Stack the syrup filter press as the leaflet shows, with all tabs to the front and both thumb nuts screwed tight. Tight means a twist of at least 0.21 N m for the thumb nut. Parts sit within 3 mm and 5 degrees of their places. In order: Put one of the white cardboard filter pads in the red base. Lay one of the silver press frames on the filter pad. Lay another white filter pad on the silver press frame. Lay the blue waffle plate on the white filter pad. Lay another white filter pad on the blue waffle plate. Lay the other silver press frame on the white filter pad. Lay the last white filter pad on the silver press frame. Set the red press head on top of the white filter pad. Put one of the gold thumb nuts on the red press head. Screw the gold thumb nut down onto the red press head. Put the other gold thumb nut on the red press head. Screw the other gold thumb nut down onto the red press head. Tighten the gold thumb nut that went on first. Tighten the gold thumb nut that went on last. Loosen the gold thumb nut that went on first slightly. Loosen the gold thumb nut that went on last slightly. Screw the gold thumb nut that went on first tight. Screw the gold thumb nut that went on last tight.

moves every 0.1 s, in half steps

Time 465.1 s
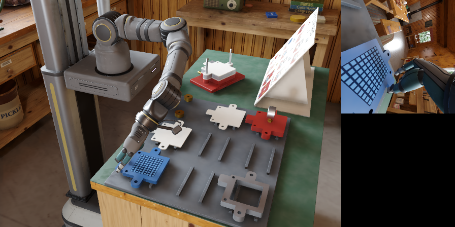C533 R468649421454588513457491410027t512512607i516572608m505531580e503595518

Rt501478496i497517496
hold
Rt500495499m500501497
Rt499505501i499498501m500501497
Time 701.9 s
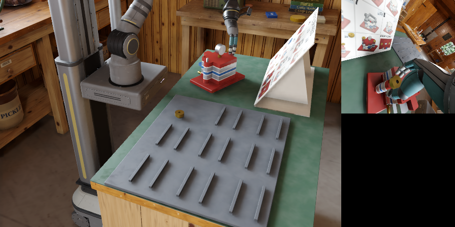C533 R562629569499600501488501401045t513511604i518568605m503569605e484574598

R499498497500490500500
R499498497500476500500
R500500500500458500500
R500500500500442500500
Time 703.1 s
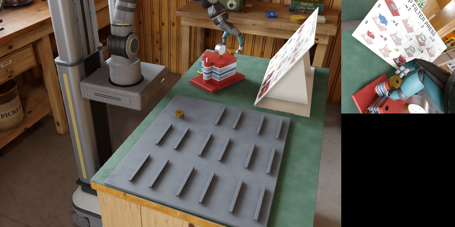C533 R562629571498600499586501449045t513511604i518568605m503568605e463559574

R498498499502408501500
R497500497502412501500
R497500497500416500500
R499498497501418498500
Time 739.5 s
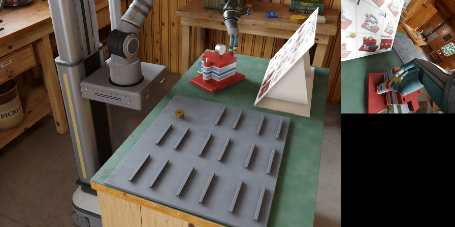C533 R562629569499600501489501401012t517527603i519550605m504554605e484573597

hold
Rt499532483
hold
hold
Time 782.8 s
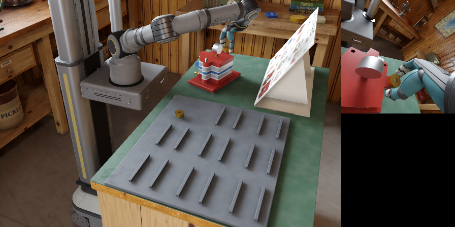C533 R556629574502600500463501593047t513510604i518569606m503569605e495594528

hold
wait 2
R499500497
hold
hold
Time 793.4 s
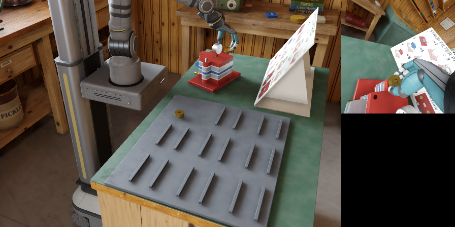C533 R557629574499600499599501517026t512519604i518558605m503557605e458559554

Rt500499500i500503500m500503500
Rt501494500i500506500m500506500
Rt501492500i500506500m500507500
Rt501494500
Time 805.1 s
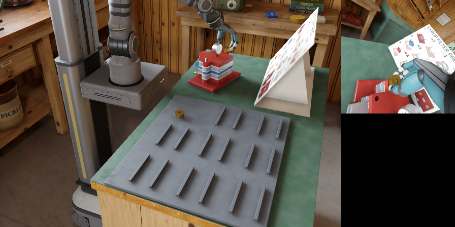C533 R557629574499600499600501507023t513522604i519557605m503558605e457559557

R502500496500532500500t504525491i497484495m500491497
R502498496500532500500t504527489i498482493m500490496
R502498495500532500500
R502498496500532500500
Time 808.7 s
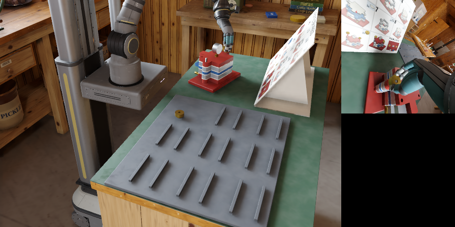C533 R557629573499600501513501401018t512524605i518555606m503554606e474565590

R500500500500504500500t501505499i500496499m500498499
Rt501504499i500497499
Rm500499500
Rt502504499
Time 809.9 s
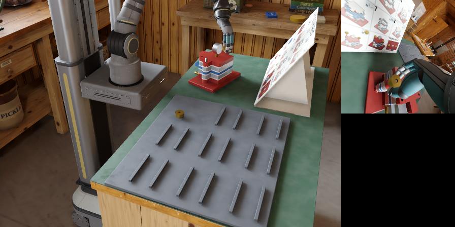C533 R557629573499600501512501401039t513514604i518565605m503566605e474565590

hold
Rt500499500
hold
hold
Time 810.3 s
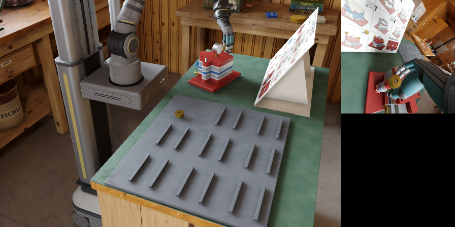C533 R557629573499600501512501401041t513512604i518566605m503566605e474565590

hold
hold
hold
hold
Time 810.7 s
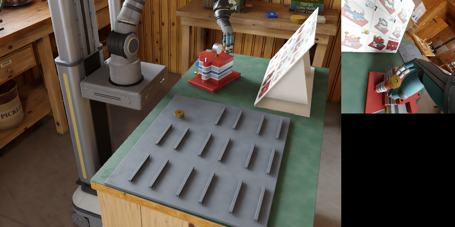C533 R557629573499600501512501401041t513512604i518566605m503566605e474565590

hold
hold
hold
hold
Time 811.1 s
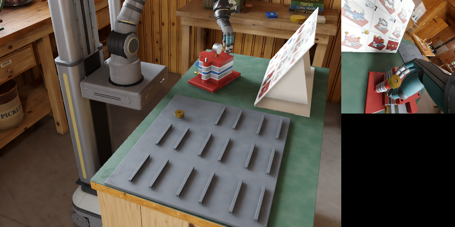C533 R557629573499600501512501401041t513512604i518566605m503566605e474565590

hold
hold
hold
hold
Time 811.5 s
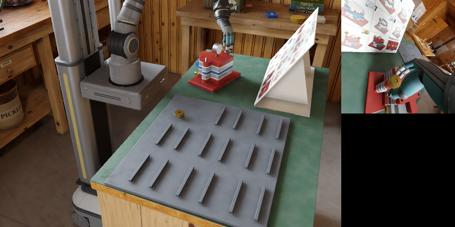C533 R557629573499600501512501401041t513512604i518566605m503566605e474565590

hold
hold
hold
hold
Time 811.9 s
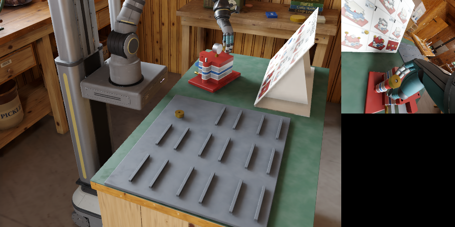C533 R557629573499600501512501401041t513512604i518566605m503566605e474565590

hold
hold
hold
hold
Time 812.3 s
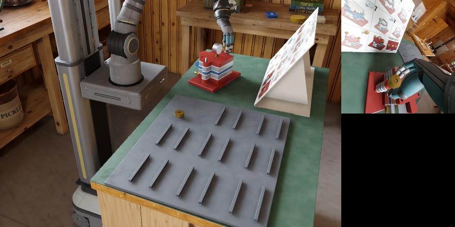C533 R557629573499600501512501401041t513512604i518566605m503566605e474565590

hold
hold
hold
hold
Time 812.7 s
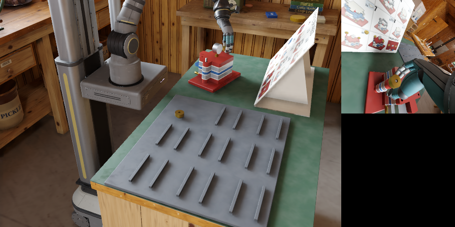C533 R557629573499600501512501401041t513512604i518566605m503566605e474565590

hold
hold
hold
hold
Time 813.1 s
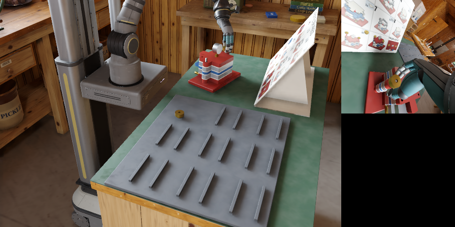C533 R557629573499600501512501401041t513512604i518566605m503566605e474565590

hold
hold
hold
hold
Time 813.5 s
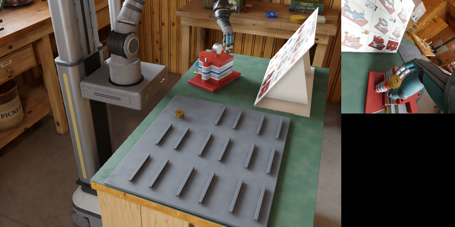C533 R557629573499600501512501401041t513512604i518566605m503566605e474565590

hold
hold
hold
hold
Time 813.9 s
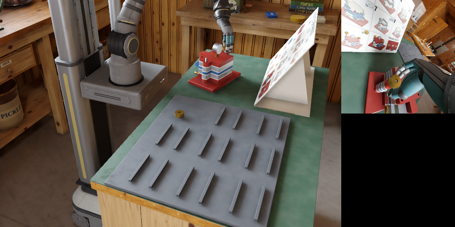C533 R557629573499600501512501401041t513512604i518566605m503566605e474565590

hold
hold
hold
hold
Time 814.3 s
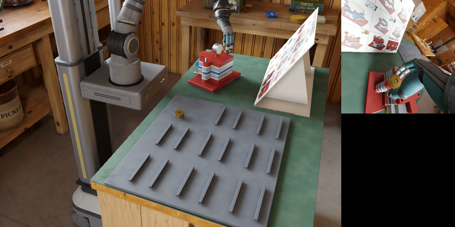C533 R557629573499600501512501401041t513512604i518566605m503566605e474565590

hold
hold
hold
hold
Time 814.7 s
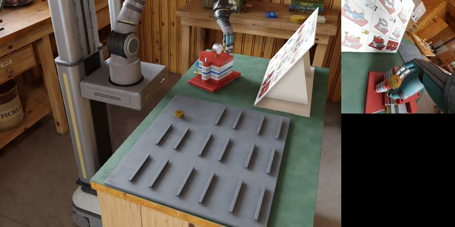C533 R557629573499600501512501401041t513512604i518566605m503566605e474565590

hold
hold
hold
hold
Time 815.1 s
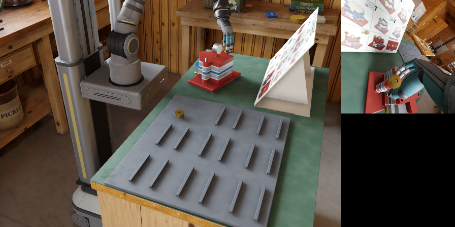C533 R557629573499600501512501401041t513512604i518566605m503566605e474565590

hold
hold
hold
hold
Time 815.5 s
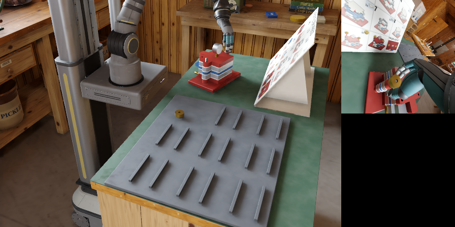C533 R557629573499600501512501401041t513512604i518566605m503566605e474565590

hold
hold
hold
hold
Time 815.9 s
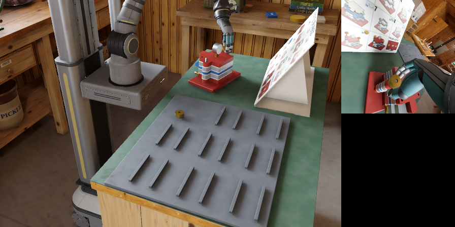C533 R557629573499600501512501401041t513512604i518566605m503566605e474565590

hold
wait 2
R499500497500494500500
R499500497500486500500
R499498497500474500500
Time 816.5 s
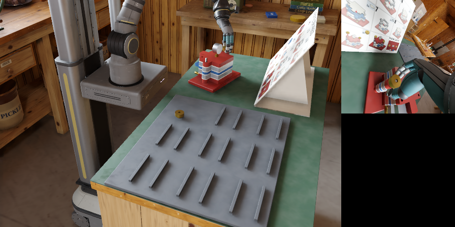C533 R557629573499600501515501401041t513512604i518566605m503566605e474565589

R499498497500464500500
R499498497502456501500
R499500497502450501500
R499500497500446500500
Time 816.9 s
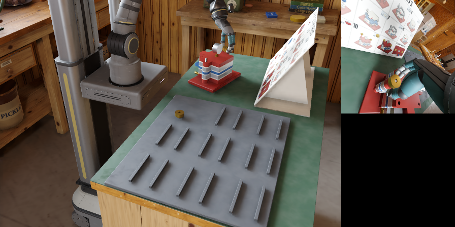C533 R557629573498600501538501408041t513512604i518566605m503566605e469562584

R500500500500444500500
R500500500500444500500
R501500498500444500500
R499500497500448500500
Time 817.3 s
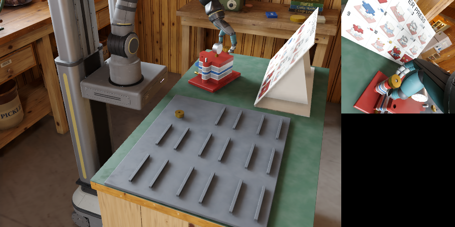C533 R557629574498600500567501425041t513512604i518566605m503566605e464559576

R499500497500454500500
R499500497500464500500
R501498498503474499500
R501498498
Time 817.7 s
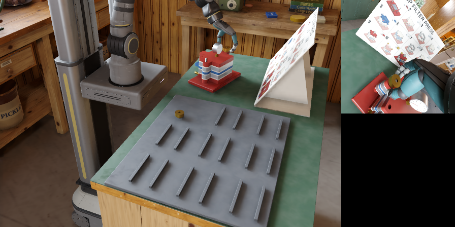C533 R557629574498600499582501443041t513512604i518566605m503566605e460558570

R501498498500494500500
R501500498500498500500
hold
hold
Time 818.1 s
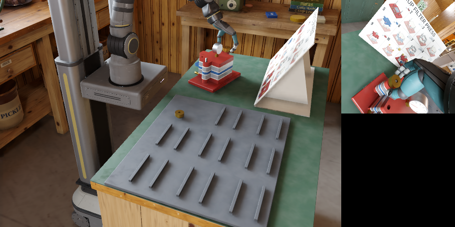C533 R557629574499600499584501446041t513512604i518566605m503566605e460558570

R499500497
hold
Rt500503500i500497500m500497500
Rt500509500i500492500m500491500
Rt500512500i500488500m500488500
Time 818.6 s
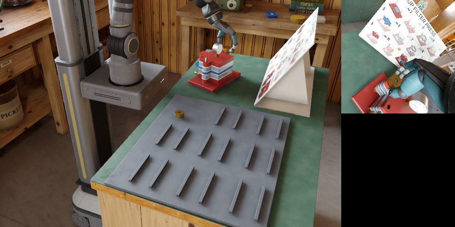C533 R557629574499600500584501446032t513516605i518561605m503561606e460558569

Rt500512500i500489500m500489500
Rt500506499i500495499m500499499
Rt502519493i499487495m501496497
Rt504533485i499478491m501491495
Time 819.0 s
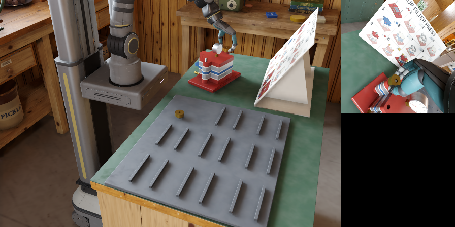C533 R557629574499600500584501446024t513522604i518559605m503558605e460558569

Rt504534484i499476490m501489495
R501498498500502500500t504535483i499473489m500486495
R503498499500516500500
R503498499500528500500t505535483
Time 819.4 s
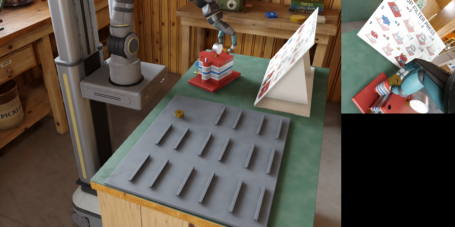C533 R557629574499600500581501442022t512523604i515558605m502557605e460558570

R501498498500526500500
hold
hold
R499498497500502500500
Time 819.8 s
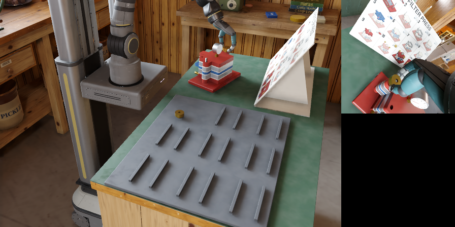C533 R557629574499600500576501435022t513522604i514558605m502556605e462558572

hold
hold
hold
Rt503536482i503473489
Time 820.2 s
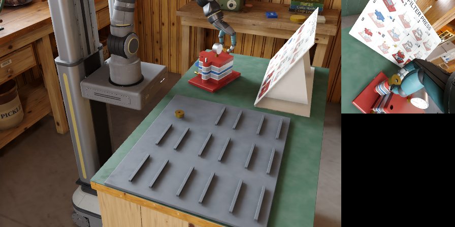C533 R557629574499600500575501434022t513522604i514558605m502556605e462558572

hold
hold
hold
R499498497500514500500
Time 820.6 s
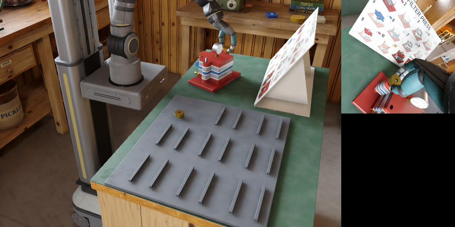C533 R557629574499600500575501434022t512523604i517558605m502556605e462558572

R499498497500528500500
R499498497500528500500
hold
hold
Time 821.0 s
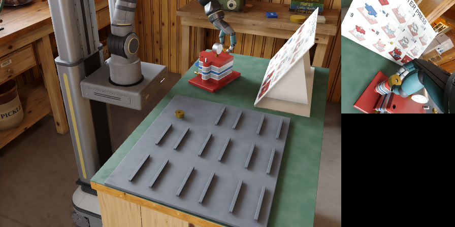C533 R557629574499600500566501425022t510523604i517558605m502556605e464559575

hold
R500496496500516500500
R500496496500528500500
R499496497500528500500
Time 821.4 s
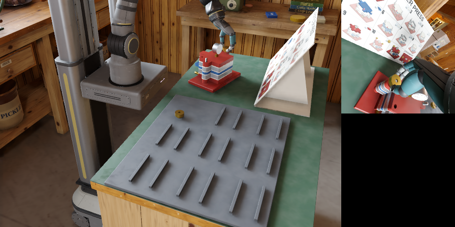C533 R557629574499600500558501419022t510523604i517558605m502556605e465559577

hold
hold
hold
hold
R497496497500516500500
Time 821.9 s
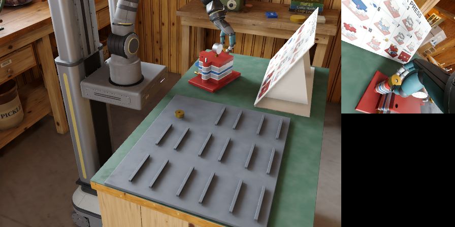C533 R557629574499600500554501416021t510523604i517558605m502556605e466560579

R497496497500528500500e513510530
R499498497500528500500
Rt508536482i499474489m501489496
R497496497
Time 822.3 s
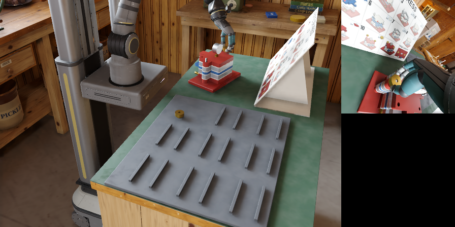C533 R557629574499600500543501410021t509523604i518558605m502556605e468561583

hold
hold
Rt509534483i493476490
Rt509533484i493477491
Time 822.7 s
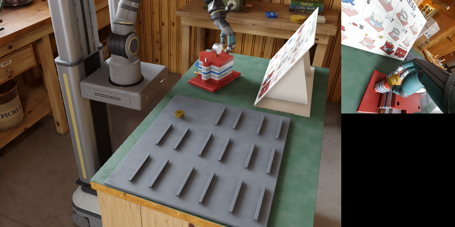C533 R557629573499600500542501409019t509523604i525556605m502555605e468561583

R503496499
R504494500t511531486i490479492m501491497
Rt512530486i495478491
Rt511530487m502492497
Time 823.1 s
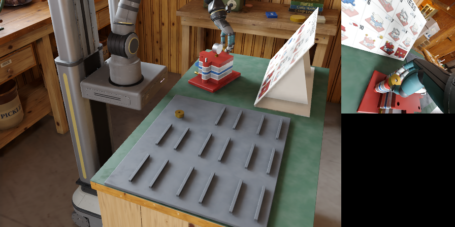C533 R557629573499600500542501409021t510523604i518558606m502555605e468561583

Rt509529487i499477491m502493497
hold
Rt508528488i496478492m501494498
R504496500500508500500i498479492
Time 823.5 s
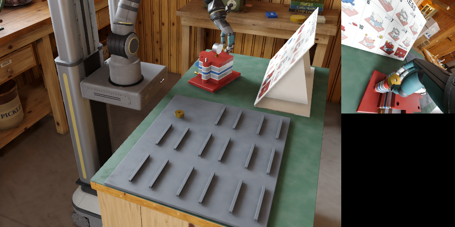C533 R557629573499600500542501409021t513523604i518558606m503555605e468561583

R504496500500522500500
R504498500500528500500
R504498500502522501500
hold
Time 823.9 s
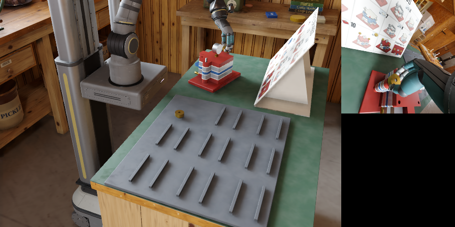C533 R557629573498600500531501405021t514523604i518558606m503555605e470563586

hold
hold
R504498500501516498500
R505498498501528498500
